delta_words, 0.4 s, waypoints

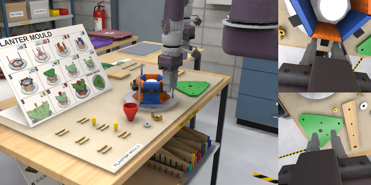R 170 307 1155, 0 100 0, -73 0 69, 30. L 113 380 991, 0 100 0, 55 0 84, 36. Base. Camera 467, 0 38 93, 100 0 0

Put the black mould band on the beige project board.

R near 1 L left 1 down 4 tipaway 0 B500500500
